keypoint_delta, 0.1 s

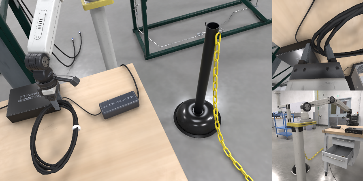R -361 645 525, 1 100 -10, 11 -10 -99, 40. Camera 1084, -8 75 65, 99 10 0

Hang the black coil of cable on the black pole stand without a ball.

R499498502502500486500500504
